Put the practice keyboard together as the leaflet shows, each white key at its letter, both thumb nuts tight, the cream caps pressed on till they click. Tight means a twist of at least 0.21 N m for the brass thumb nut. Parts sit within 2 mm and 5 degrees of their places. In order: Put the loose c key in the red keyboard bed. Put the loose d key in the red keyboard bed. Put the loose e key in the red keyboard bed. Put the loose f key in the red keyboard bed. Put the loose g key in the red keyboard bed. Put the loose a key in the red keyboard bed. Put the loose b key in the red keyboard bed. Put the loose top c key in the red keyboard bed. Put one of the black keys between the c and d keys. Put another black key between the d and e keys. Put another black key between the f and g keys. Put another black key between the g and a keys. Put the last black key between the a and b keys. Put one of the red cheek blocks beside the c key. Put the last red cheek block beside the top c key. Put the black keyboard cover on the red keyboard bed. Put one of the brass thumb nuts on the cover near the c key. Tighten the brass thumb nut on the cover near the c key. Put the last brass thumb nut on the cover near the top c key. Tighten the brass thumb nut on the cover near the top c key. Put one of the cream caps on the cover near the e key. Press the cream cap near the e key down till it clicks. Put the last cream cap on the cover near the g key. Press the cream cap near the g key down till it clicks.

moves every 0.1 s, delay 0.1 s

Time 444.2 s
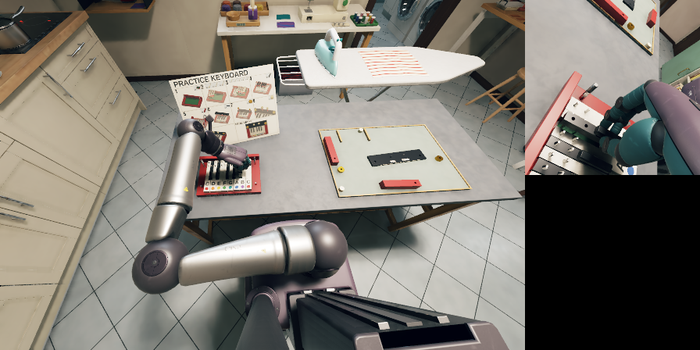C559 R476647348504600498600496499006t515536624i524556626m506558625r490543556l478541551e448597258 E496560

hold
hold
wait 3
R502500499
hold
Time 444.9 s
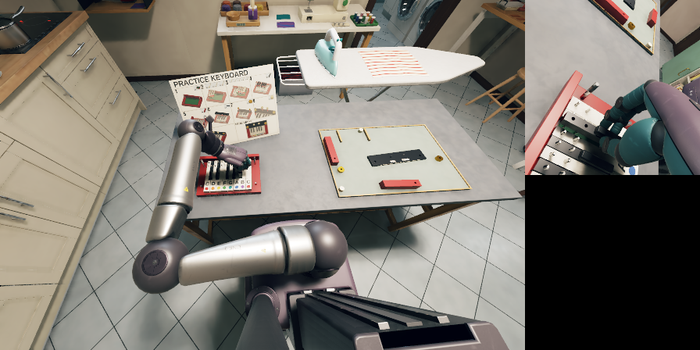C559 R476648348504600498600496499006t515536624i524556626m506558625r490543556l478541551e448598258 E496560

hold
hold
R501501499500501498500
R501502499500502497500
R500504499500502496500
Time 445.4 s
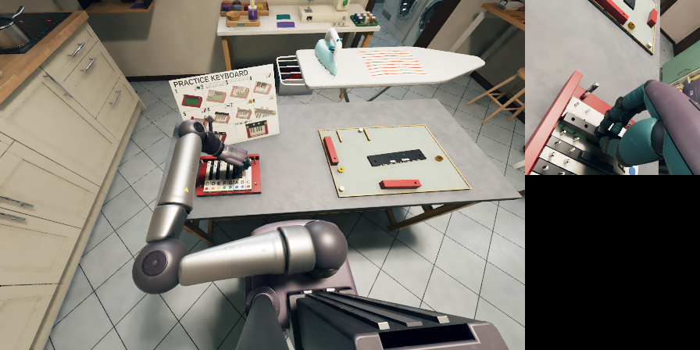C559 R476648348505600498600495499006t515536624i524556626m506558625r490543556l478541551e448598258 E496560

R500505500500502497500i499494498
R500506500
R501507499
R501508499
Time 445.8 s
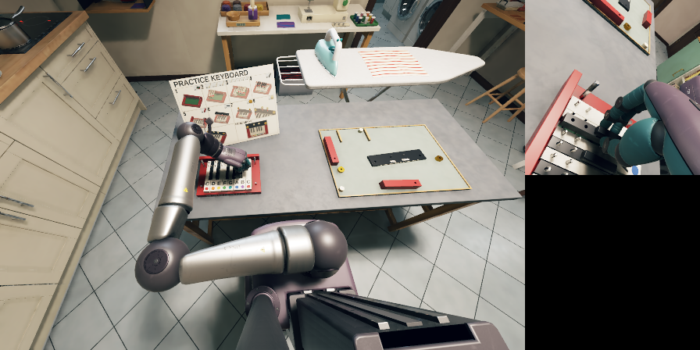C559 R476650348509600498600491497006t514536624i524556626m506558625r490543556l478541551e448600259 E496560

R501509499
hold
hold
hold
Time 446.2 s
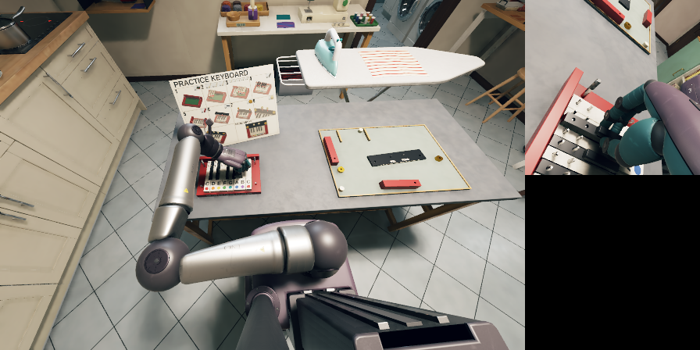C559 R476651348509600498600491497005t514536624i524556625m506557625r490543556l478541551e447601259 E496560

R502504499
R502501500
R502499500t504515495
R502496500499499500500
R502494500
R502493500499499500500
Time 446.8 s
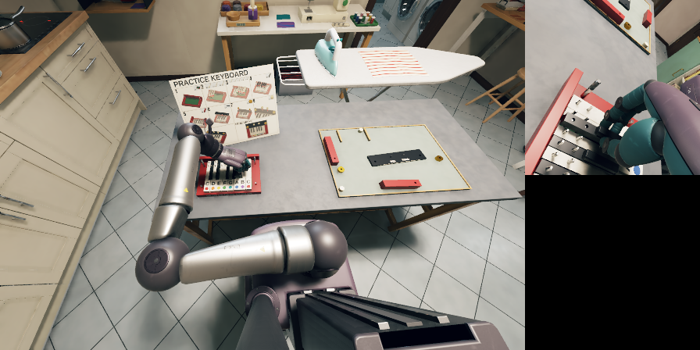C559 R476650348509600498600491497006t515536624i524556626m506558625r490543556l478541551e448600259 E496560

R502494500
hold
hold
hold
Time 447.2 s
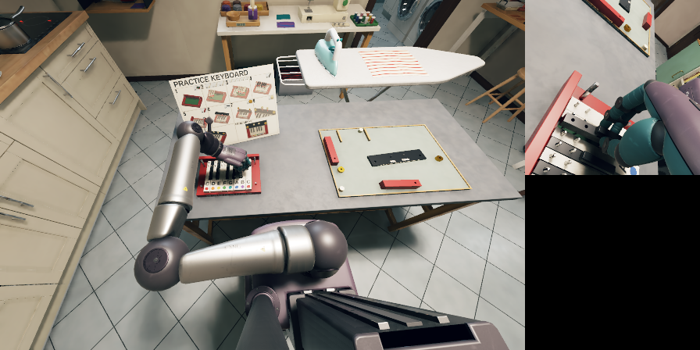C559 R476648348509600497600491498006t515536624i524556626m506558625r490543556l478541551e448599259 E496560

R501500499500502499500
R501502499500503499500
R501504499500504499500
R501505499500503499500
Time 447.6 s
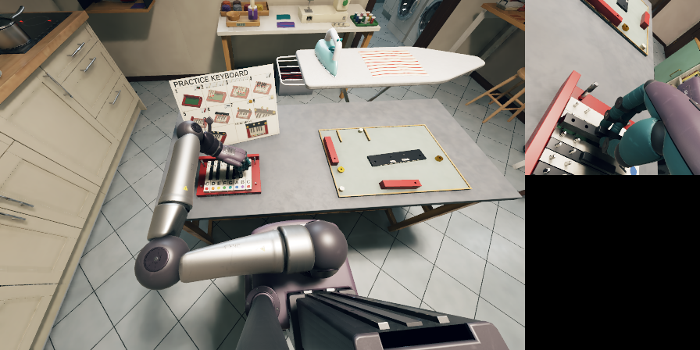C559 R476649348510599497599490496006t514536624i524556626m506558626r490543556l478541551e448599260 E496560

R501506499
R501507499
R501508499
R501509499501500500500
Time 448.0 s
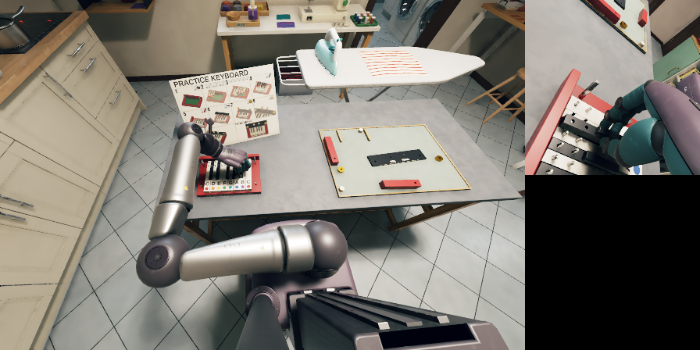C559 R476650348510599497599490494005t514536624i524556625m506558625r490543556l478541551e447600260 E496560

hold
hold
Rt502514496i498493498
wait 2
R501506499
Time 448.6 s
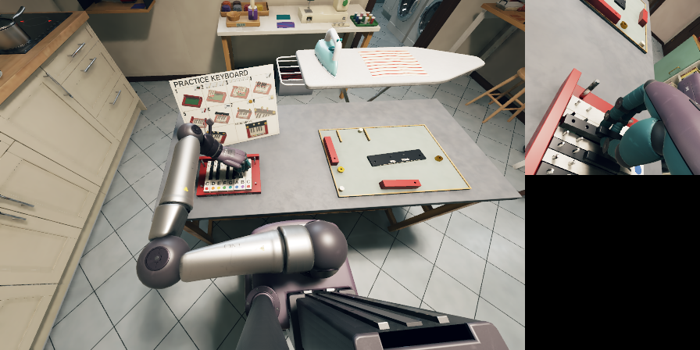C559 R476651348510599498599490494005t513536624i523555626m506558625r490543556l478541551e447601260 E496560

R501503500499500500500e499506502
R501500500498500500500
R502498500
R502496500
R502494500499500500500
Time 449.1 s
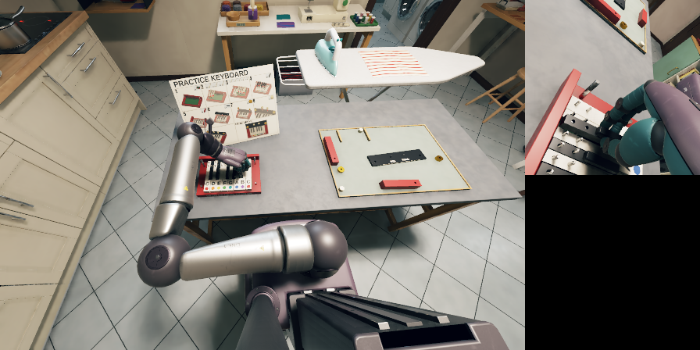C559 R476650348510599496599489494006t513536625i523555626m506558625r490543556l478541551e447601260 E496560

hold
R501496499
hold
hold
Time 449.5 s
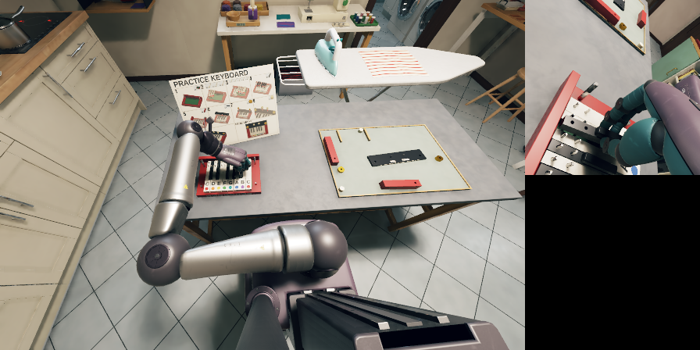C560 R476649348510599496599489494006t514536625i523555626m506558625r490543556l478541551e447600261 E496560

hold
R501499499501502500500
R501500499501504500500
R500500499501505499500
R500501499501505499500
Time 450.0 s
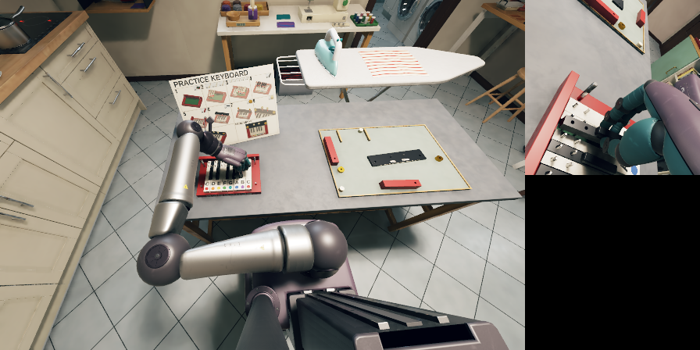C559 R476649348510599496599489492006t513536625i523555626m506558626r490543556l478541551e447601261 E496560

R500502499501504499500
R501503499501503500500
R501505499501502500500
R501506499
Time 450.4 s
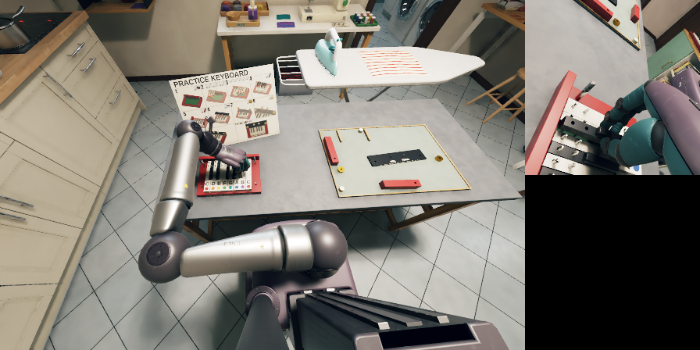C559 R476650348511599497599488488006t513536625i523555626m506558626r490543556l478541551e447601262 E496560

R501507499
R501508499501500500500
R501508499
hold
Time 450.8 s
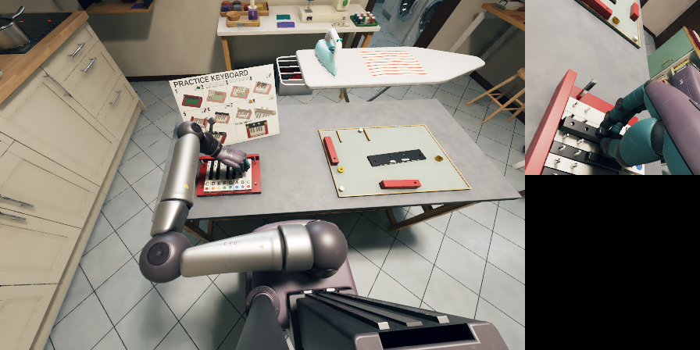C559 R476651348511599498598488486005t513536625i523555626m506558625r490543556l478541551e447602262 E496560

hold
R502505499
R502502499499499501500
R502500499498498501500
R502498500
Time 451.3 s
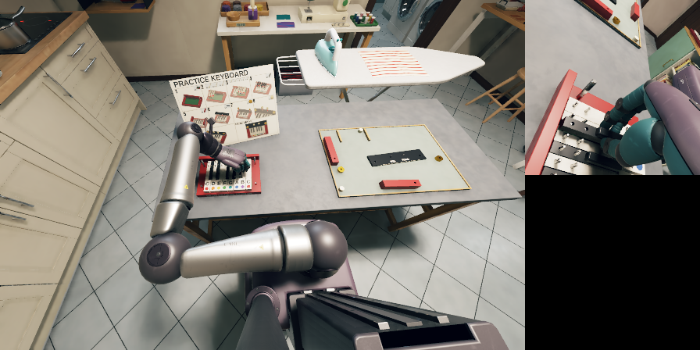C559 R476650348511599498599489487005t513536625i523555626m506558625r490543556l478541551e447602262 E496560

R502495500499498500500
R502494500499498500500
R502494499
hold
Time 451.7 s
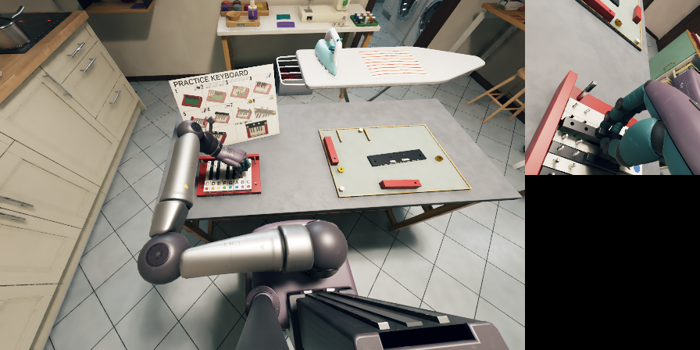C559 R476649348511599497599489490006t513536625i523555626m506558625r490543556l478541551e447600262 E496560

hold
hold
R502500499501501500500
R502501499501502501500
R502503499502503501500
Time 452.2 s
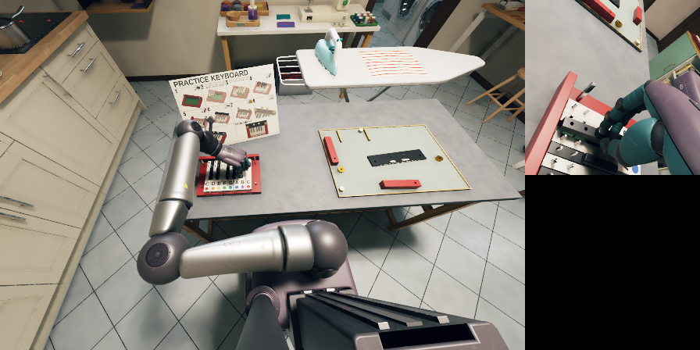C560 R477649348511599497599489490006t513536625i523555626m506558626r490543556l478541551e447600261 E496560

R502504499
R502506499501501500500
R501507499
R501508499
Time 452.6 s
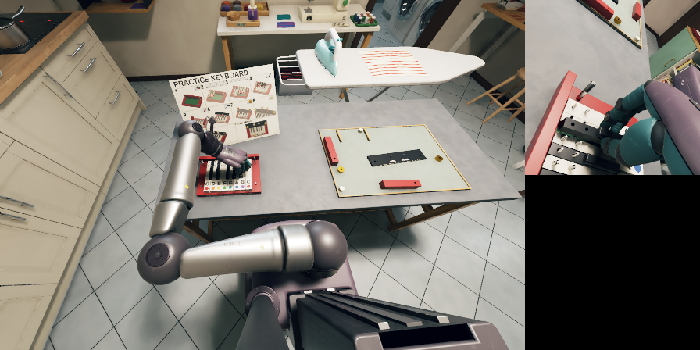C559 R477650348510599498599490488006t513536625i523555626m506558626r490543556l478541551e447601261 E496560

R501508499
R501508499
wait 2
R501505499
R501503499
R501500499499501500500e499505503
R501498500e499504504
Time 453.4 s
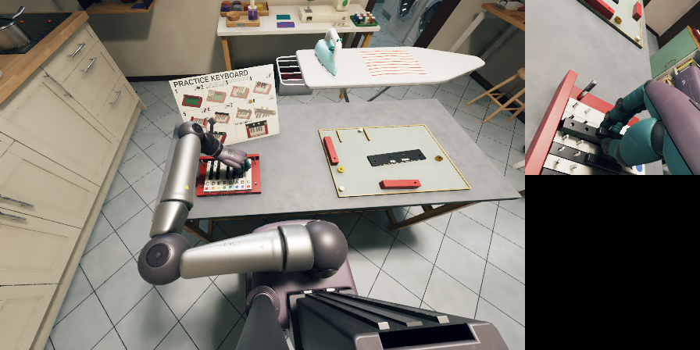C559 R476650348510599498599490487005t513536625i523555626m506558625r490543556l478541551e447601262 E496560

R501496500499501500500e500500502
R501494500499501500500e500498504
Re500498503
hold
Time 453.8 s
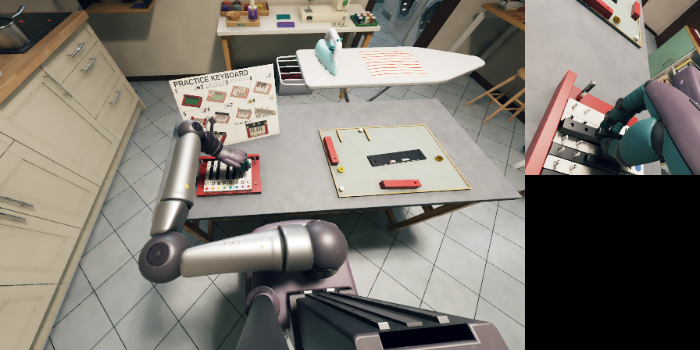C559 R477649348510599497599490486006t513536625i523555626m506558626r490543556l478541551e447601262 E496560

R501498499
hold
hold
hold
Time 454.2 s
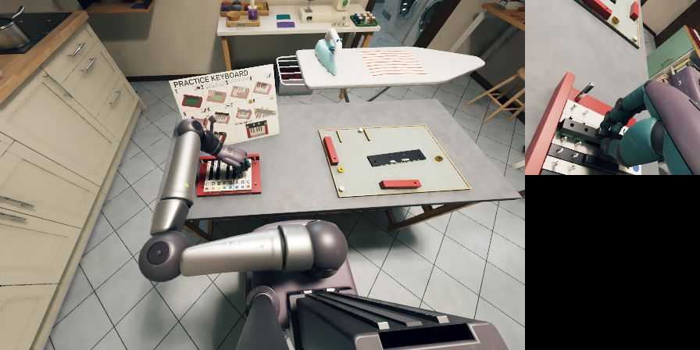C559 R477649348510599497599490486006t513536625i523555626m506558626r490543556l478541551e447601262 E496560

R501499499500501500500
R500499499500503500500
R500499499500504500500
R500500499500504500500
R500500499500503500500
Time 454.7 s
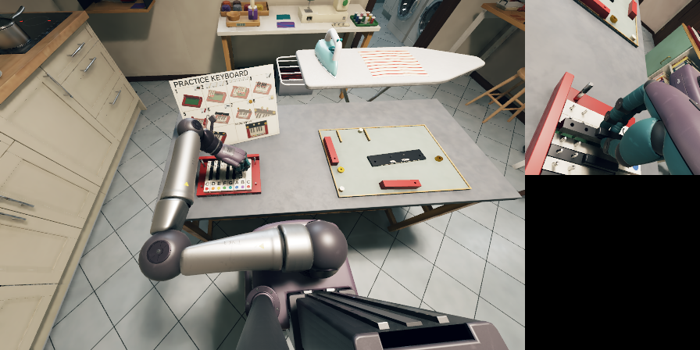C559 R476649348510599497598490484006t513536625i523555626m506558626r490543556l478541551e447601263 E496560

hold
hold
hold
R502501499
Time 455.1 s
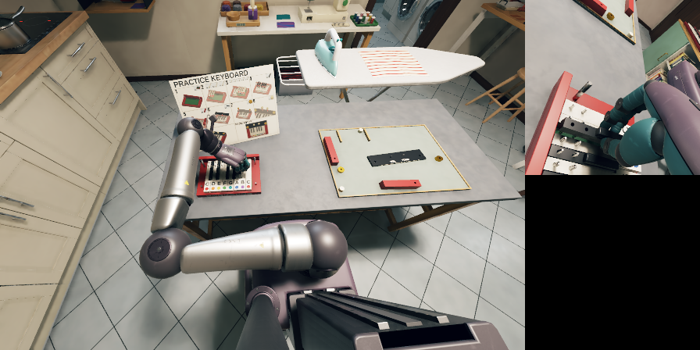C559 R476649348510599496598490482006t513536625i523555626m506558626r490543556l478541551e447601264 E496560

R502504499
R501506499
R501507500
R501507500
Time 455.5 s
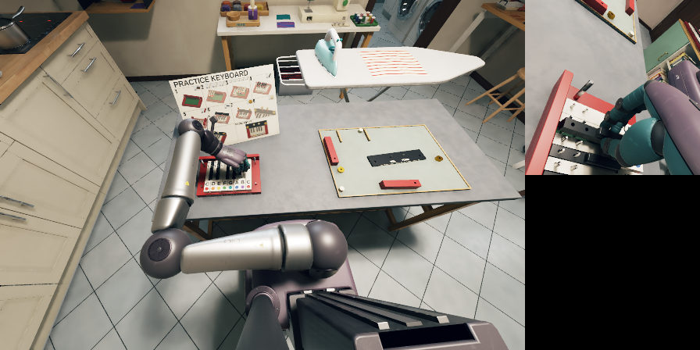C559 R476651348510599496598489481006t513536625i523555626m506558626r490543556l478541551e447602264 E496560

R501508499
hold
hold
hold
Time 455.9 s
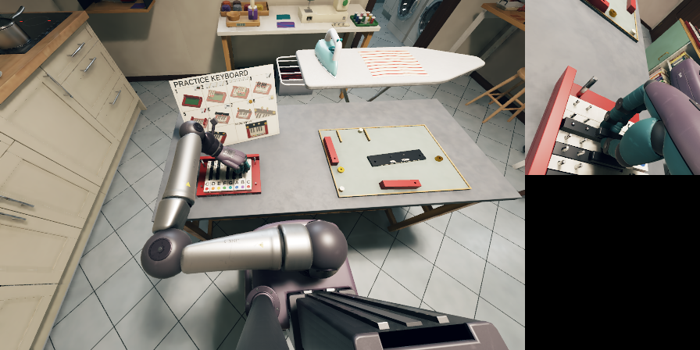C559 R476653348510599496598490481006t513536625i523555626m506558626r490543556l478541551e447603264 E496560

hold
R500500499499493500500t502507498i500497499m500496498
R499500500498487500500t499500500i500499500m500499500
R499499500499487501500t500498500i500502500m500502500
R499498500t500496500i500504500m500504500
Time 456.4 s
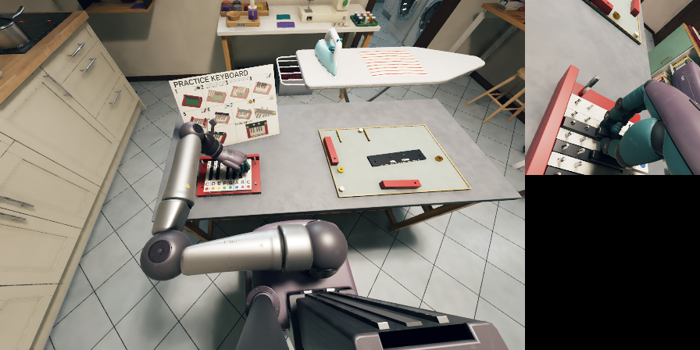C559 R476653348510599496599489490007t513535625i524556626m507559626r490543556l478541551e447602261 E496560

R500495500
R500490499i499501500m500501500
R501486499
R500485500499500500500i500501500
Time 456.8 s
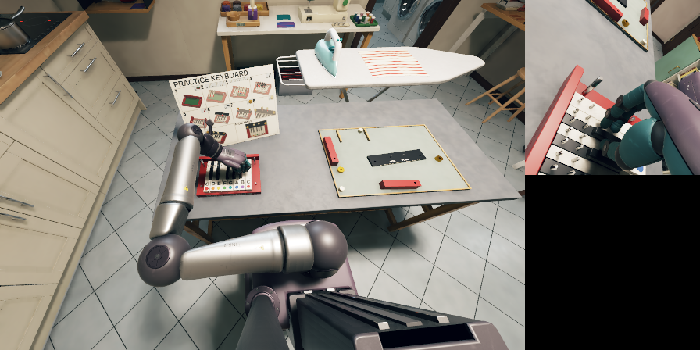C559 R475652348510599496599490494013t513533624i524559626m507562626r490543556l478541551e447601261 E496560

R498490502496498502500t501500500m500499500r500499502l501498503
R496495505492495505500t501501500r500498506l501498505
R494500506489493508500t502501500r500499504l500499504e502485516
R494501506488493509500t501501500r500497504l500500502e502486518
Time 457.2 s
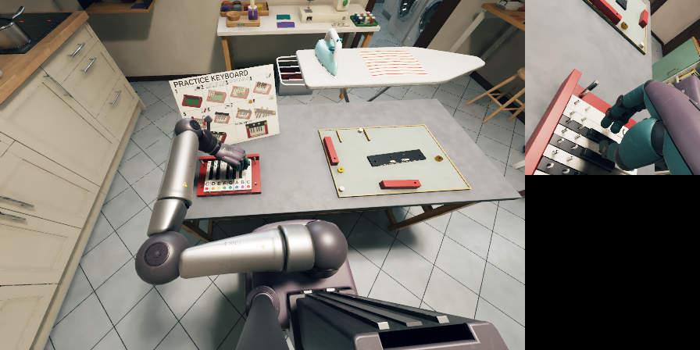C559 R475648349508599493600492496014t514532625i523560626m507561626r490542558l479540554e448598262 E496560

R495501504491495507500r500498504l500500502e502490512
hold
R499503500
R501505499r500501502l500500502
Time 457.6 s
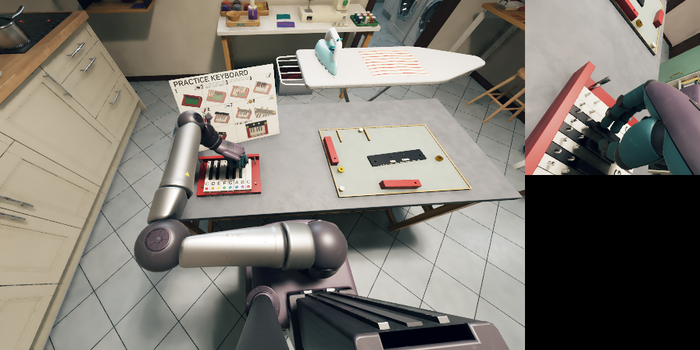C560 R472648350501598482600500503013t515533625i524560626m507561626r490539564l478540557e448593267 E496560

R501506499
hold
Rl501500501
R501500500
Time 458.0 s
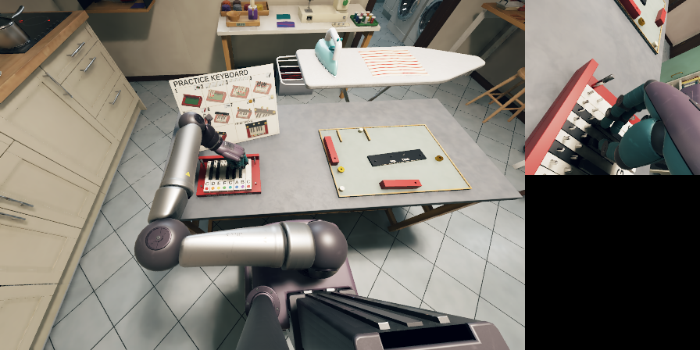C559 R472650350500598482600500503013t515533625i523560626m507561626r490540566l479539559e448594267 E496560

Ri500501500
Ri500501499
R501492500
R502478500
R513467503501500500500t500489500i500511500m500511500
R532465507502499500500t500485500i500515501m500515500e504483504
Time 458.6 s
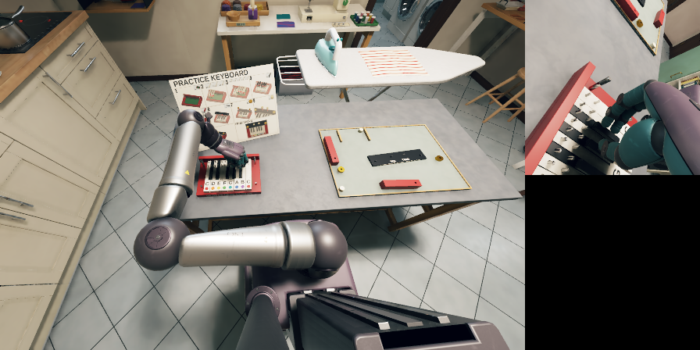C559 R473644350500598482600500503017t515531625i523563625m507563626r490540566l479539559e449591267 E496560

R554472513503499500500e504485509
R572484518503499500500i500506500e503489516
R582493521504499501500e504489524
R587499522504499500500e505490531
